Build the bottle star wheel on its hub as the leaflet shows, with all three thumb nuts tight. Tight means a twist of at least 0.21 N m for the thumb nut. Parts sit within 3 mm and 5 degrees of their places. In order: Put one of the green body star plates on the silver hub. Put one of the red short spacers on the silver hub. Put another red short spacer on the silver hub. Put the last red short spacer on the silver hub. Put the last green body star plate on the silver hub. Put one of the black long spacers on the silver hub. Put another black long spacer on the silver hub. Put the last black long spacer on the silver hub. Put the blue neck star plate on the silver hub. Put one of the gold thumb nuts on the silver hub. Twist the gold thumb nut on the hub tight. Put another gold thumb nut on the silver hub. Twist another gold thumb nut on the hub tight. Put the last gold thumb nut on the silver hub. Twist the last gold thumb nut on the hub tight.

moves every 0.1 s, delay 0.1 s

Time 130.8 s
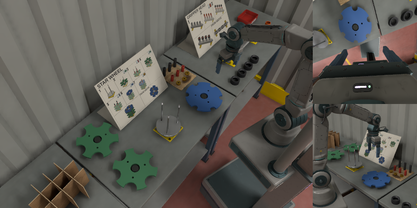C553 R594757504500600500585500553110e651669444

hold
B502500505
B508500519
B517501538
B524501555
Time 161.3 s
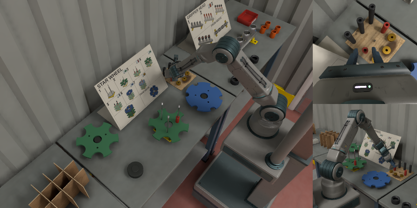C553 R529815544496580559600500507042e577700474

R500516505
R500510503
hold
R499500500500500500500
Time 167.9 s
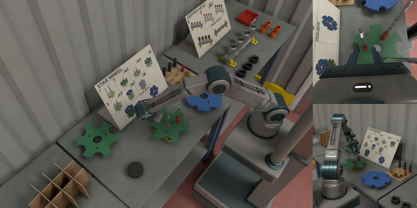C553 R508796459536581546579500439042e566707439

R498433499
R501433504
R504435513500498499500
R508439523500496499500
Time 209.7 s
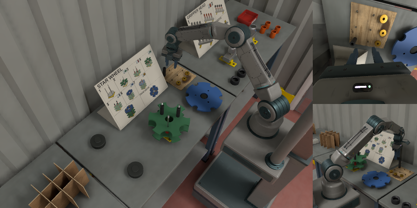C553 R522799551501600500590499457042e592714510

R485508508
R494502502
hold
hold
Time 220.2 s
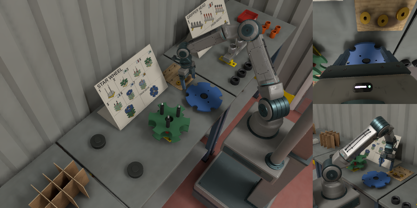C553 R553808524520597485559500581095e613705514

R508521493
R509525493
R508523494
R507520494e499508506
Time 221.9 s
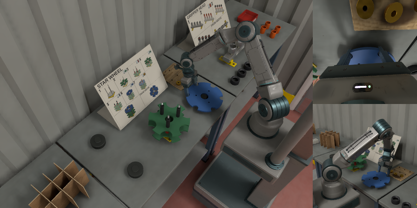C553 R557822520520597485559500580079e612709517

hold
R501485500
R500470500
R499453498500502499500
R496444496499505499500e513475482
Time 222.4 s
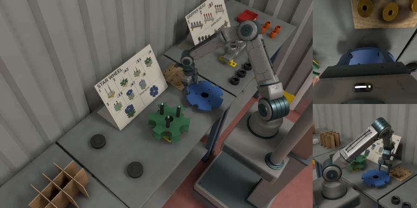C553 R557814520520597485560500580079e614702513

R490436490499509499500e511474479
R484435483499512499500e505475476
R475439475500515499500e497478475
R468446469500516499500
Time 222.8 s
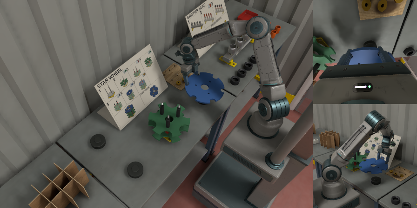C553 R552789515518597482571500571079e618692503

R461455463499517499500
R457463458499517500500
R453473453499517500500
R451482452499516500500e470506487
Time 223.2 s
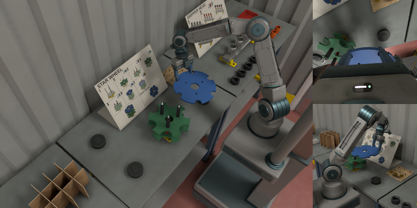C553 R536771498513597478586500551079e609688494

R451495452499513500500e465512491
R454506455499510500500e463516492
R465516466499506500500
R479520479
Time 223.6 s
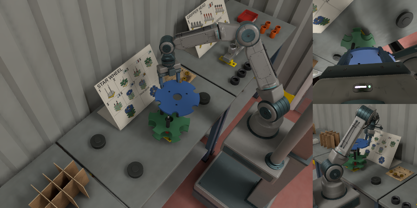C553 R517770479509597476594500534079e596693490

R491515492
hold
hold
hold
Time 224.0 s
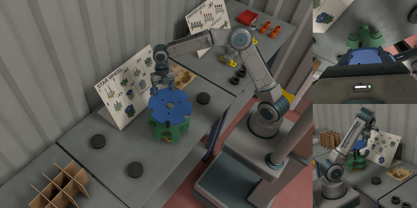C553 R513775475508597476594500534079e593695490

hold
R500503501497500499500
R500506501496500499500
R500506502
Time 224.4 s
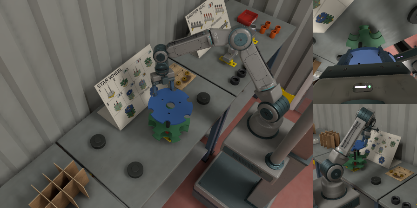C553 R513776475509596474594500533079e592697491

R501504500498500500500
R501504499
R500505500
R500505500
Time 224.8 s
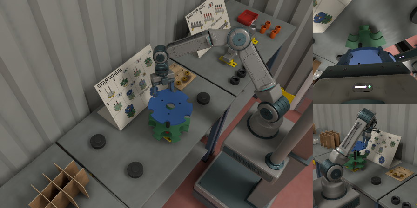C553 R513778476509596472594501533079e592697492

R500506500
R501511500
R501515500
R501513500
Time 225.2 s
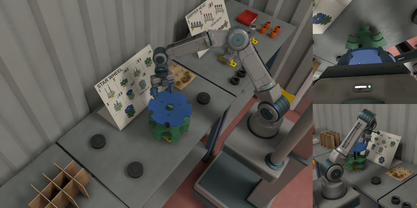C553 R513782476509596472594501533079e591699492

R500508500
R500504500
hold
hold
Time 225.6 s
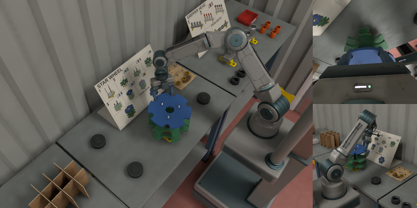C553 R513786476509596472594501534079e590700493

R500501499501500500516
hold
hold
hold
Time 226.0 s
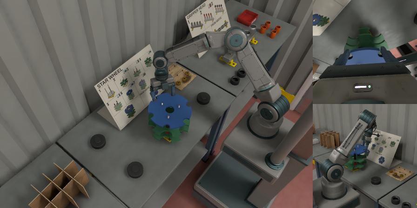C553 R513786475509596473594501534095e590699493

R500494504
R498484508
R499478514500499500500
R502482519500498500500
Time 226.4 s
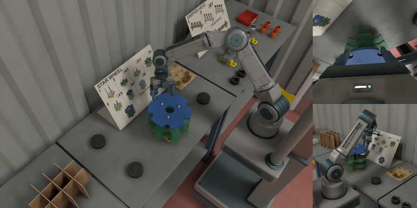C553 R512782478509596473594501534095e591699492

R510493528501491500500e507502511
R518504541503480501500e510505517
R524513551505469503484e513505519
R527519554506461505500e516505519
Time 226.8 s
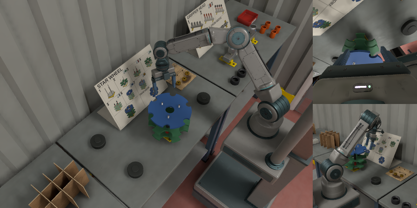C553 R517780492512597477586501551090e595700498

R527522553506456506475e519505520
R525523551506454507500e522505521
R523525549505453508490e525506523
R523528548503453508500e528509526
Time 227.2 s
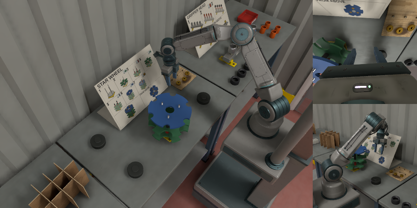C553 R528789514512599494539501592045e604702508

R523531546502456508500e530514529
R521534544500461508500
R517534535500470506500
R512531523500481504500
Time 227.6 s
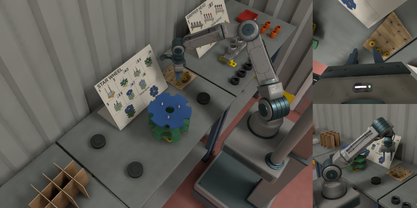C553 R537803533502600500480501598045e615710520

R506522511500490502500
R503511504
hold
hold
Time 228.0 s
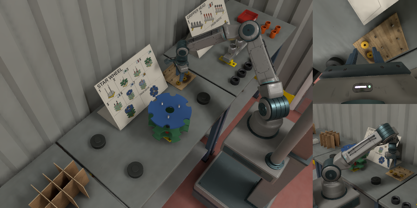C553 R539811537499600500468500595045e617713522

hold
hold
R499511500
R499521500
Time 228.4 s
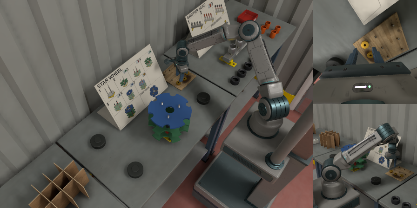C553 R539812537499600500468500595045e616714522

R499525500
R500522500
R500520500e496512505
R500517500e497511505
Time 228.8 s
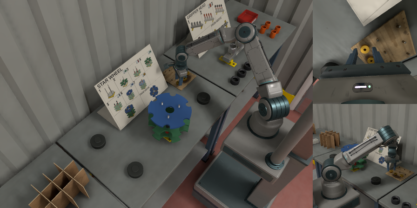C553 R538821537499600500468500595045e613718524

R500510500e498507503
hold
hold
hold
R500500500500500500460
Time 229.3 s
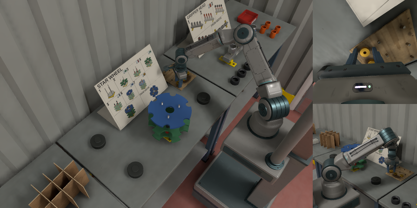C553 R538824537499600500468500595045e613720525

R500500500500500500460
R500500500500500500467
hold
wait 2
R500487500
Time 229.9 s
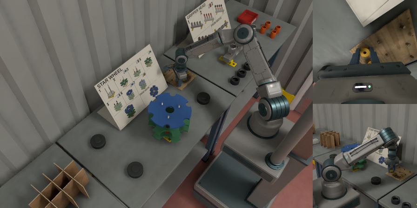C553 R538824537499600500468500595029e613720525

R500473499500499500500
R498460494500493500500
R495455487500485500500e508481491
R490453475500473499500e505482490
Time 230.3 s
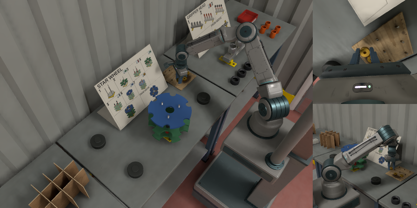C553 R538812535499600500462500592029e616713522

R486454465500462499500e501485490
R483459458500455500500e497489491
R483464457500452500500e495493493
R484469458500451500500e492497495
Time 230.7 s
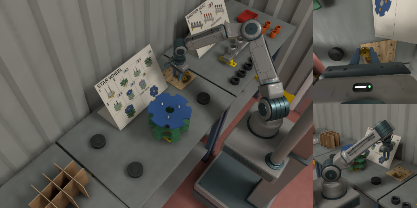C553 R532794521500600500419500558029e615708518

R484472458499451500500e489500496
R484475458499451500500e486503496
R483476458500451500500e483504496
R483478457500451500500e480505495
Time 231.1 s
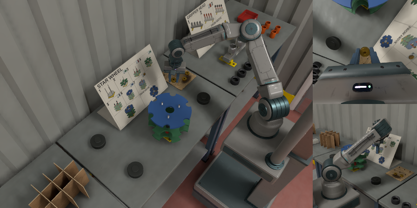C553 R526782503500600499400500491029e610708516

R482478454500451500500e476506493
R481479450500451500500
R479481447500452500500
R479485446500458500500
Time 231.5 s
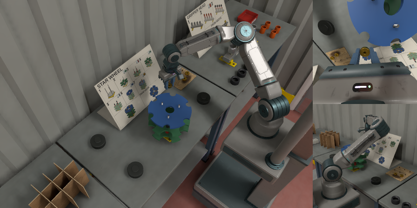C553 R518773483500600500430500429029e599711512

R480491449499465500500e467509483
R486501462499478500500e474510488
R491509477500489500500e484509493
R497508490
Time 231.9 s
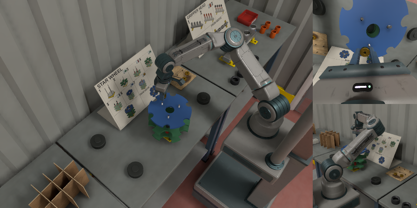C553 R511772465501600500466500406029e588714506

hold
R500500500
hold
hold
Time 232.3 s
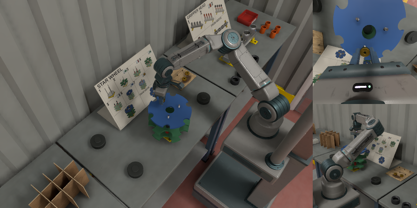C553 R511773463500600500468500405029e587714505

R501502501
R501504502
R501505501
R500505500
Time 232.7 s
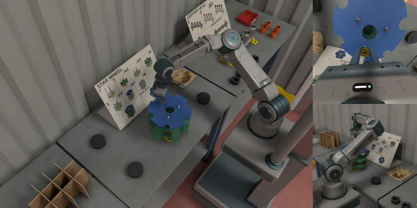C553 R511774464500600500467500405029e587715506

R500506500
R501507500
R500508501
R500508500499504500500
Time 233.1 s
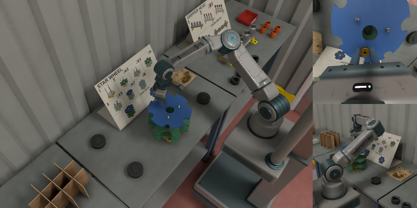C553 R511777464500600500467500405029e587716506

R500505500500523500500
R500502500500544500500e503488493
R500501501500556500500
R500501501500558500500
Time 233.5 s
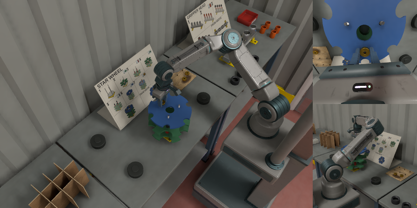C553 R511779463500600499425499434029e588712504

R500501501501558500500e504482487
R500501501501558500500
R500500501500558499500
R500500501500558499500e503483484
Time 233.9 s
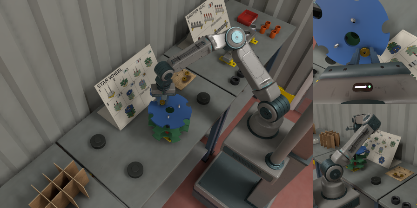C553 R511779463500600499401500511029e590704498

R500500501500559500500
R500500501501559500500
R501500501501558499500e502485482
R501500501500558499500
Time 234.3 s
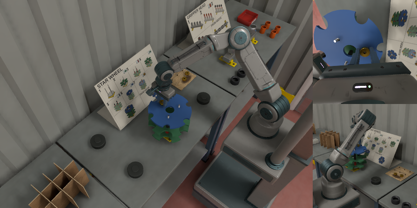C553 R511779463499600500442500581029e591697491

R501500501500558500500
R501500501500558500500
R501500501500558500500e501489482
R500500501500558500500
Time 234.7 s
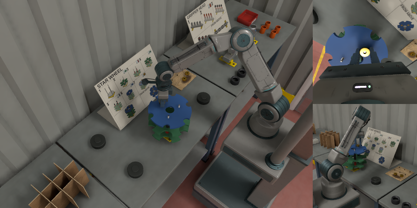C553 R511779463499600500521501598029e592692483

R500500501500558500500
R500500501500559499500
R500500501500559499500e499493484
R500500501501558500500
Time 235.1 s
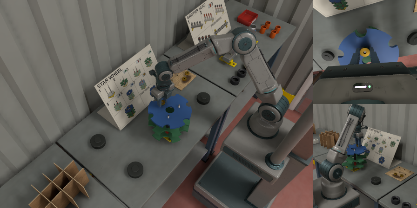C553 R511779463500600499587500550029e592689476

R501499501501558500500
R501499500500558500500
R501499500500558500500e500496486
R500499500500558500500
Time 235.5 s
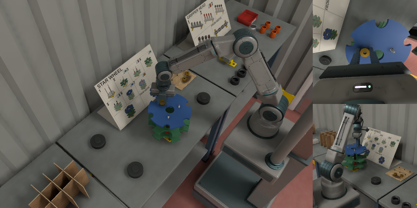C553 R511779463500600500595500469027e592686469

R500499500500558500500
R500499500500558500500
R500499500500558500500
R500499500500554500500
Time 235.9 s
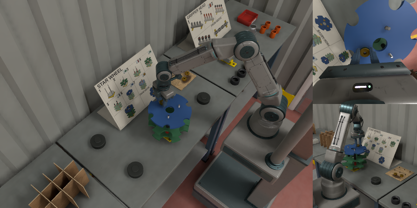C553 R511779463500600500541500409027e592685462

R499499501500535500500
R499499501500514500500
hold
hold
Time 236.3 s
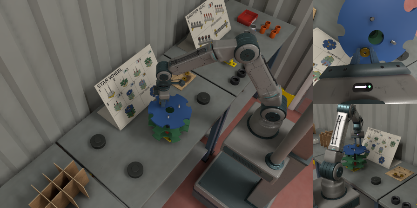C553 R511779463500600499511499401027e591684460

R499499501500476500510
R499499501500453500500
R500499501500442500500
R501500500500441500500
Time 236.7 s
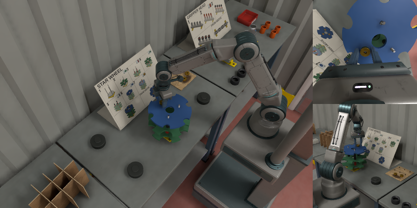C553 R511779463500600500559500419037e592685463

R500500500500441500500
R500500500500442500500
R500500500500442500500
R501500500500442500500
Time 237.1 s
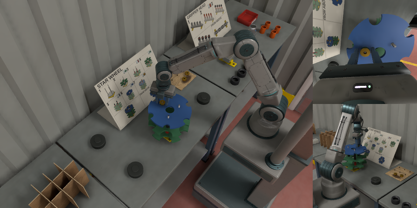C553 R511779463500600500599500490037e592686468

R500500500500442500500
R500501500500442500500e500506518
R500500500500441500500
R500500500500442500500
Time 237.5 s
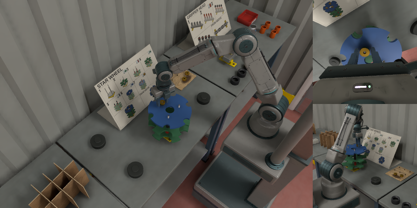C553 R511779463500600500574500567037e592688475

R500500499500442500500
R500500499500442500500e500509520
R501500501500442500500
R501500501500442500500
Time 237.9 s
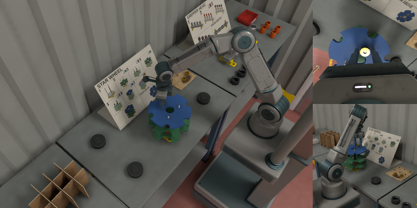C553 R511779463499600500500500600037e592691482

R500500500500442500500
R500500500500442500500e498514520
R500500501500442500500
R500500500500442500500
